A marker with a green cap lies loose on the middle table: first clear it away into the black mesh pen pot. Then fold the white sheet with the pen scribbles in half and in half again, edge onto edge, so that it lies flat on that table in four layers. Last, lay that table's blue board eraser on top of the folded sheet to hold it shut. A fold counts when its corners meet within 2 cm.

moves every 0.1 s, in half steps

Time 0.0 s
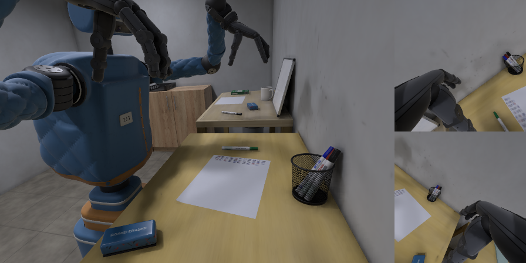C518 R472499338500600500596500473096t517487622i529606624m506607625r482607621e410509311 L544501446500600500404500526096t517513622i529394623m506393625r482393621e515501514

R498498502 L498498502r500501500
L498508502500510500500t500495502i499506501m500506500r501506500e500504514
L498526500498526498500t500489502i499511501m500512500r501511500e498506540
R498496504 L498540502498534498500i499511501m500512500r501512500e497510551
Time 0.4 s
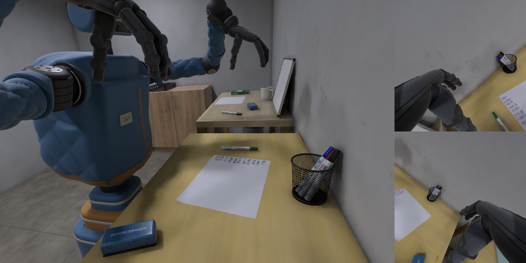C518 R472499338500600500596500474096t517487622i529606624m506607625r482607621e409509311 L544504445500600500406500535090t517507623i528401625m506400625r483400621e515502518

L498544502498536500500t500489500i499512500m500512500r501512500e497522545
L496546498498536500500t500490500i499512500m500512500r501512500
L496544498498536500500t500490500i499511500m500512500r501512500
L498544500498536500500t500489500i499511500m500512500r501512500
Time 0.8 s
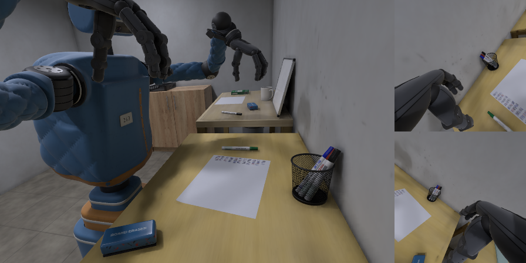C518 R472499338500600500596500473096t517487622i529606624m506607625r482607621e410509311 L544515445500600499420501560062t517494624i527416625m506415625r484416621e514508526

L498544500498538498500t500490500i499512500m500512500r501512500
L498544500498538498500t500491500i500505500m500505500r500505500
L498544500498536500500t500491500i500504500m500505500r500504500e491544509
L498544500498536500500t500491499i499507499m500504499
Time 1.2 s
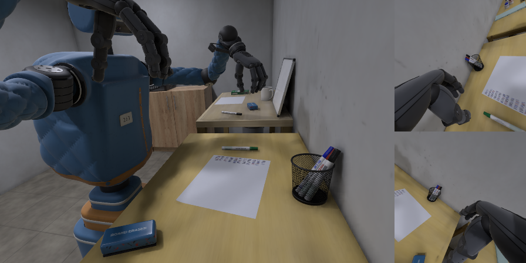C518 R472499338500600500596500474096t517487622i529606624m506607625r482607621e410509311 L544527444500600498444502583037t517480624i526427625m506427625r485426621e512517530

L496542500498536500500t500500499i500502500m500502500r500502500
L498542502498536500500t500497499i500502500m500501500
L500544500498536498500t500501500i500498500
L500544498498536498500
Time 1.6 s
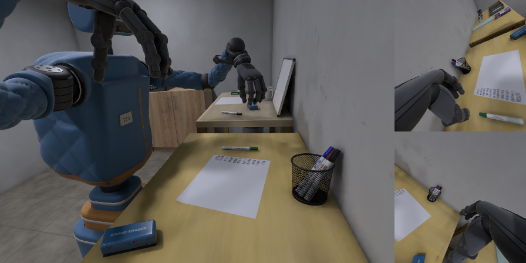C518 R472499338500600500596500474096t517487622i529606624m506607625r482607621e410509311 L544537444500600496469504595033t517478623i526429625m506428624r485427621e510524531

L496542498500536500500
L496540498500536500500
L498542498498536498500
L498542498498536498500
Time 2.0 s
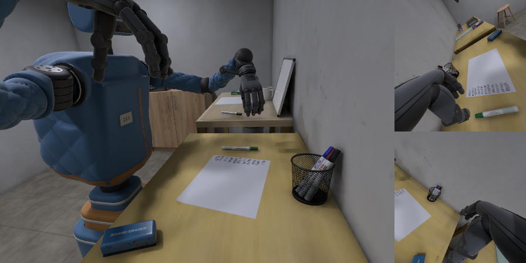C518 R472499338500600500596500473096t517487622i529606624m506607625r482607621e410508311 L543546443499600496493504600034t517479623i526428625m506428624r485427621e509529530

L496542498498536500500
L498550498498536500500
L500564498500534498500
L500574500500524498500
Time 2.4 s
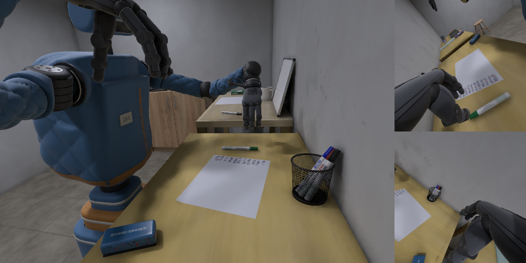C518 R472499338500600500596500473096t517487622i529606624m506607625r482607621e410508311 L543560442498600495523505597034t517479623i526428625m506428624r485427621e509534525

L498578502
L498558502500502500500
L498524502
hold
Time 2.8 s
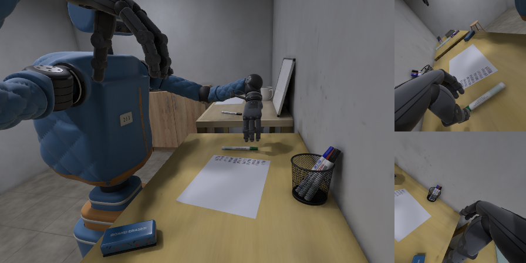C518 R472499338500600500596500473096t517487622i529606624m506607625r482607621e410508311 L543571442498600495526505597034t517479623i526428625m506428624r485427621e507539525

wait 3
L498496502
L498494504
hold
hold
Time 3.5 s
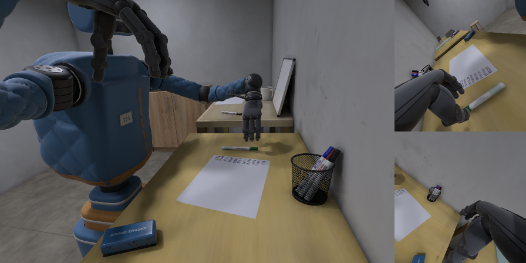C518 R472499338500600500596500473096t517487622i529606624m506607625r482607621e410508311 L543570443498600495525505597034t517479623i526428625m506428624r485427621e507539525

L496500502
L496516502
L498532502
L500538502
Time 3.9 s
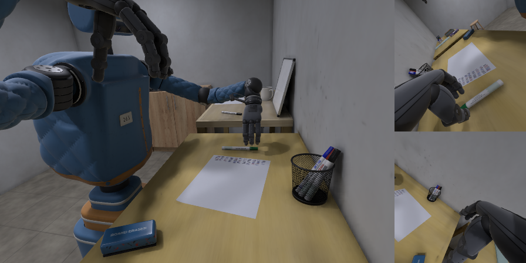C518 R472499338500600500596500473096t517487622i529606624m506607625r482607621e410508311 L543575443498600495525505597034t517479623i526428625m506428624r485427621e506541525

L500536502
L498528502
L496520502
L496510502
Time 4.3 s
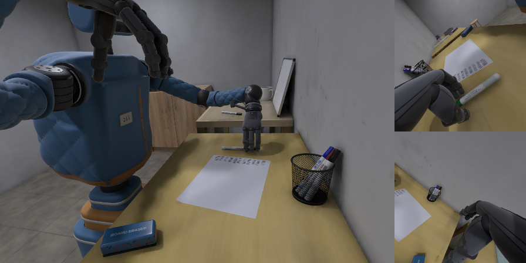C518 R472499338500600500596500473096t517487622i529606624m506607625r482607621e410508311 L543581443498600495525505597034t517479623i526428625m506428624r485427621e504544525

hold
hold
Lt500498500i500502500m500502500r500503500
Lt500496500i500504500m500505500r500505500
Li500504500r500505500
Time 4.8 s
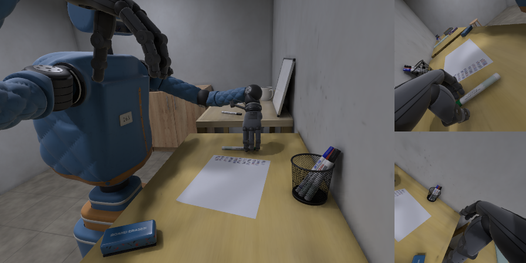C518 R472499338500600500596500473096t517487622i529606624m506607625r482607621e410508311 L543581443498600495525505597032t517478623i526430625m506431624r485430621e504544525

Lt500496500i500504500m500505500r500505500
L498502500t500496500i500504500m500505500r500505500
Lt500495500i500505500m500505500r500505500
Li500505500m500505500r500505500
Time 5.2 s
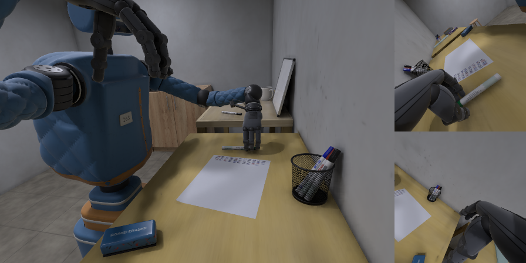C518 R472499338500600500596500473096t517487622i529606624m506607625r482607621e410509311 L543581443498600495525505597024t517477624i525435625m506437624r486437621e504544524

Lt500494500i500505500m500505500r500505500
Lt500494500i500505500m500505500r500505500
Lt500494500i500505500m500505500r500506500
Lt500493500i500505500m500505500r500506500
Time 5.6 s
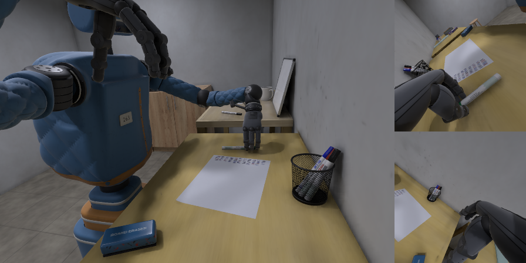C518 R472499338500600500596500473096t517487622i529606624m506607625r482607621e410509311 L543581443498600495525505597013t517472624i524442625m506444625r487444621e504544524

Lt500493500i500505500m500505500r500505500
Lt500496499i500501500m500501500r500505500
Lt501490497i500503498m500501498
Lt501484495i500506497m500503498
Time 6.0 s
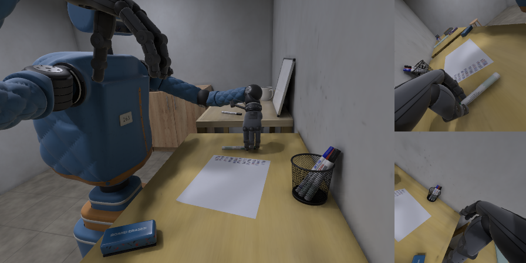C518 R472499338500600500596500473096t517487622i529606624m506607625r482607621e410509311 L543581443498600495525505597010t517471624i524444625m506445625r487449622e504544524

Lt501481494i499509496m500504498r500502499
hold
Lr500503498
hold
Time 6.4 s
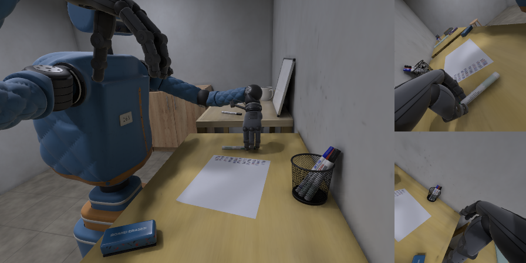C518 R472499338500600500596500473096t517487622i529606624m506607625r482607621e410509311 L543581443498600495525505597009t517470624i524444624m506445624r487449621e504544524

hold
L498484502
L498464502e510482503
L498438500
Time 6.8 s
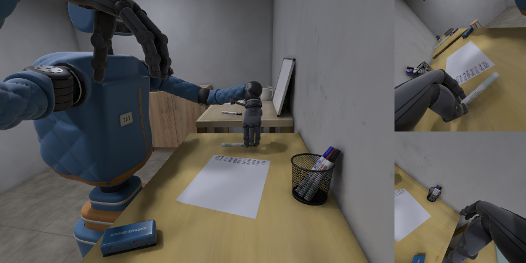C518 R472499338500600500596500473096t517487622i529606624m506607625r482607621e410509311 L543576443498600495525505597008t517469624i524444624m506445624r487449621e505542525

L498426498500500498500
L500420484497500488500
L507424469494498479500
L511440455493498471500
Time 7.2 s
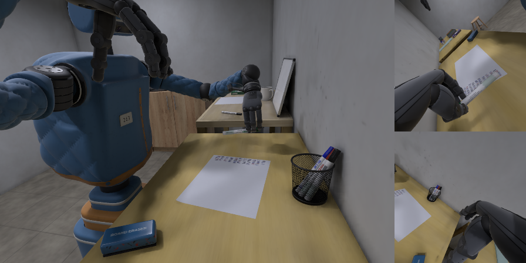C518 R472499338500600500596500473096t517487622i529606624m506607625r482607621e410509311 L545560437510599492525505597008t517469624i524444624m506445624r487449621e508536524

L513456448492500467500
L510462447490500465500
L510462447490500463500
L508464447492498463500
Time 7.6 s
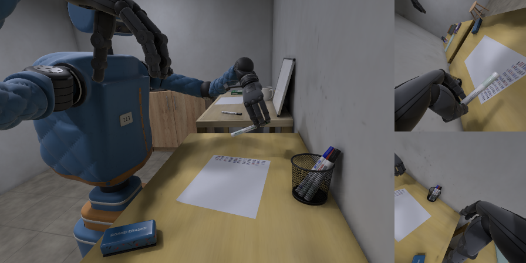C518 R472499338500600500596500473096t517487622i529606624m506607625r482607621e410509311 L548552426533593487526504596008t517469624i524444624m506445624r487449621e510533519

L508466447492498465500
L510466447490500465500
L508466447490500463500
L509464449490500463500
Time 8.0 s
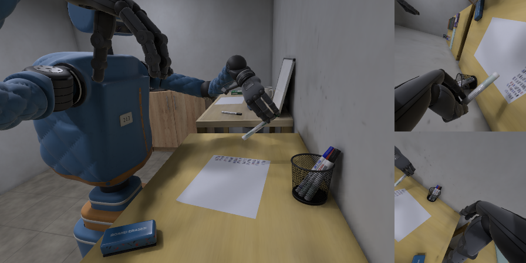C518 R472499338500600500596500473096t517487622i529606624m506607625r482607621e410509311 L552544412561577481526503596008t517469624i524444624m506445624r487449621e511532513

L508464447492500463500
L510466447492498465500
L513466448490498465500
L513466448490500463500
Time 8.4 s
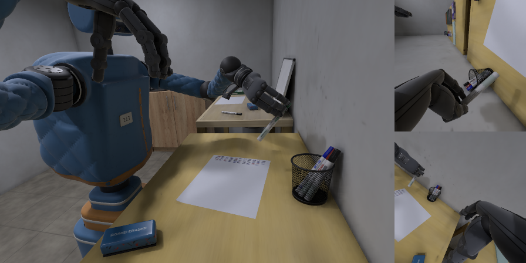C518 R472499338500600500596500473096t517487622i529606624m506607625r482607621e410509311 L555537401577559478526502597008t517469624i524444624m506445624r487449621e510532504

L512468446492500463500
L512468446492500463500
L514468444490500465500
L517476438491500469500
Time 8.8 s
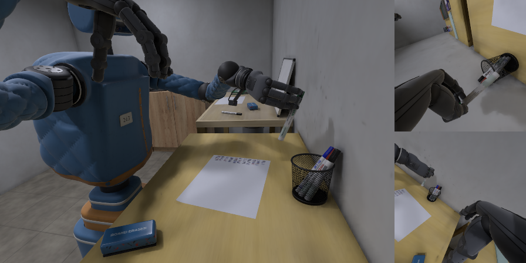C518 R472499338500600500596500473096t517487622i529606624m506607625r482607621e410509311 L560528386592531475526501596008t517469624i524444624m506445624r487449621e508532494

L519486430493500473500
L516502428496500484500e485474433
L515514436499500494500e490460441
L510510467e492472463
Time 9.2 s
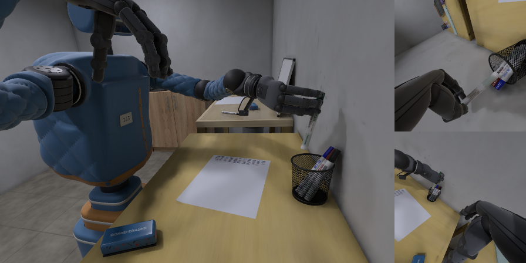C518 R472499338500600500596500473096t517487622i529606624m506607625r482607621e410509311 L564529370594521474526500596008t517469624i524444624m506445624r487449621e505528480

L503502494e497490486
Le500498496
hold
L498502502
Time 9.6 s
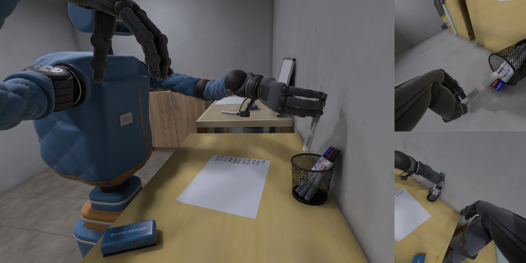C518 R472499338500600500596500473096t517487622i529606624m506607625r482607621e410509311 L564529370594521474526500596008t517469624i524444624m506445624r487449621e505527479

L498524502e500500500
L496546504e500504502
L501552506t502484496m500505498e498508502
L503550506e496510500
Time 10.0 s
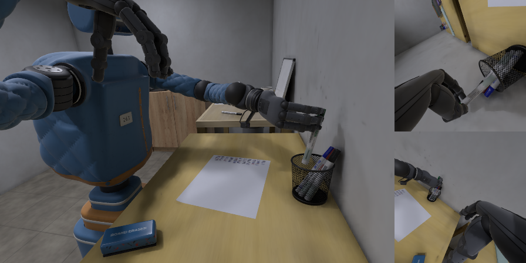C518 R472499338500600500596500474096t517487622i529606624m506607625r482607621e410508311 L564538370594521474526500596008t517469624i524444624m506445624r487449621e505528480

L505544510e498510500
L507540511e498508502
L507538511e498506500
L505534510e496506498
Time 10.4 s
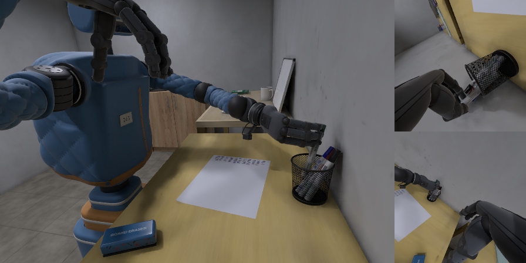C518 R472499338500600500596500473096t517487622i529606624m506607625r482607621e410509311 L566549372594521474526500596008t517469624i524444624m506446625r487449621e505530481

L503520508e498504496
Le498502496
hold
hold
hold
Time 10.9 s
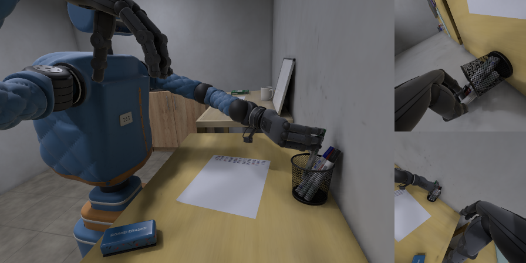C518 R472499338500600500596500473096t517487622i529606624m506607625r482607621e410508311 L567551373594521474526500596008t517469624i524444624m506445625r487450621e504531481

Lt501488496i499507497m500503498r500501500
Lt500496499i500502499m500501499
Lt500501500i500499500m500499500r500499500
Lt500501500i500499500m500499500
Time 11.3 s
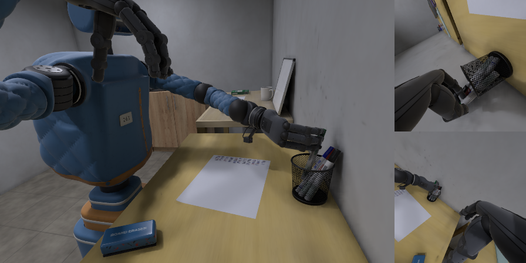C518 R472499338500600500596500473096t517487622i529606624m506607625r482607621e410508311 L567551373594521474526500596010t517470624i524443624m506445625r487449621e504531481

Lt500501500i500498500m500498500r500498500
Lt500502500i500498500m500497500r500497500
Lt500505500i501494500m500493500r499492500
Lt500509499i501489500m500487500r499486500
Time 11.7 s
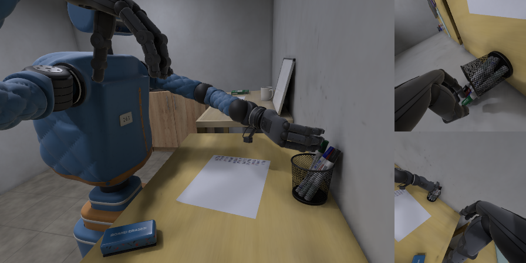C518 R472499338500600500596500473096t517487622i529606624m506607625r482607621e410508311 L567551373594521474526500596017t517473624i525439624m506441625r487445621e504531481

Lt500511499i501486500m500485500r499484500
Lt500506500m500489500
Lr499490500
Lm500498500
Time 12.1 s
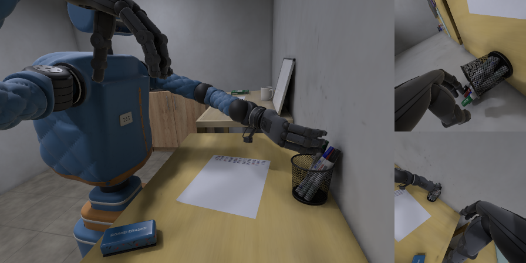C518 R472499338500600500596500473096t517487622i529606624m506607625r482607621e410508311 L567551373594521474526500596040t517482624i526426624m506426625r485428621e504531481

Lt500499500
hold
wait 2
L473478511e512488515
L446462518e520484532
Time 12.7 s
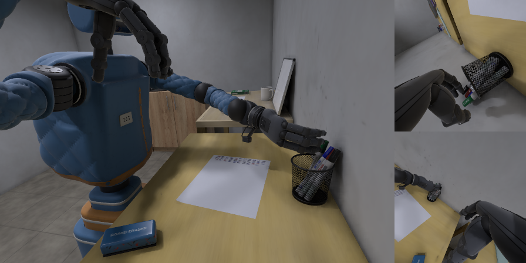C518 R472499338500600500596500473096t517487622i529606624m506607625r482607621e410509311 L565550373594521474526500596040t517481624i526425624m506425625r485425621e506530483

L438454521e517486530
L438454521e513488525
L436452519e510486519
L438452519e507484513
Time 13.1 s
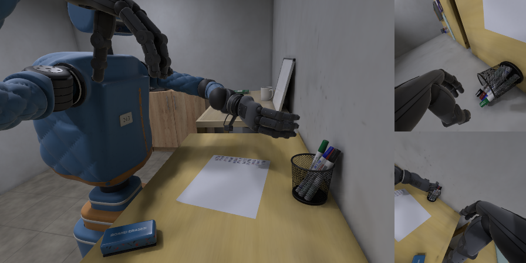C518 R472499338500600500596500474096t517487622i529606624m506607625r482607621e410509311 L551540377594521474527500596040t517481624i526425624m506425625r485425621e509527490

L459470512e505490506
L487488505
hold
R498496502
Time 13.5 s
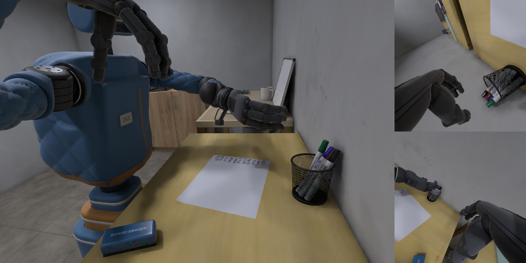C518 R472499338500600500596500473096t517487622i529606624m506607625r482607621e410509311 L546537378594521474526500596040t517481624i526425624m506425625r485425621e510526491

Li500499500
Lt515494500i501489500m500495501r500499500
Lt541473493i503468497m500479503r499488502
Lt551452477i505448484m500446495r497463498
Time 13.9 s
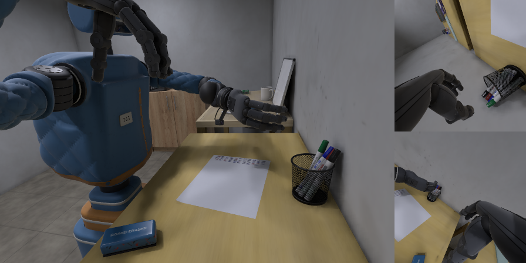C518 R472499338500600500596500473096t517487622i529606624m506607625r482607621e410509311 L546536378594521474526500596043t537473624i527411625m506417627r485421622e510526491

Lt534439461i505452477m500434479r495446486
Lt502442458i504467477m500450474r495450476
Lt487463473i502485487m500476481r497471480
Li501493493r499488489
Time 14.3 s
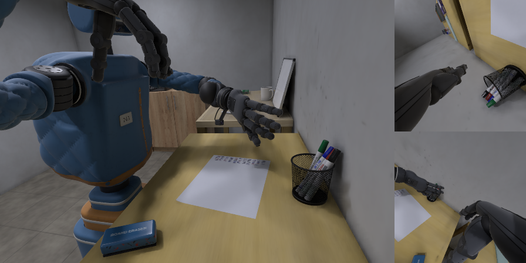C518 R472499338500600500596500473096t517487622i529606624m506607625r482607621e410509311 L546536378594521474526500596035t571408580i533361601m506351606r479364605e510526491

Lt496496497r499495495
L499498510498500502500t495497499
L501504544500498516500r500499499
R501500508 L504510578499496530500
